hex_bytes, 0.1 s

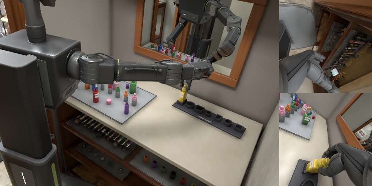R 310 687 1101, 0 100 0, -47 0 88, 24, tips 13 20 105, 20 57 105, 5 57 106, -8 34 56, -18 33 50. L -426 907 941, 90 -22 37, -25 -97 3, 81, tips 13 10 103, 18 -89 104, 3 -90 105, -11 -90 102, -24 -88 86. Base. Camera 1621, 4 56 83, 100 -8 0

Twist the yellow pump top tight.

7FD80480780E80599CB7680081F7FB7FA80D8018057ED7FC800800800800800800800800800800800800000800800800800800800800800800800800800800800800800800800
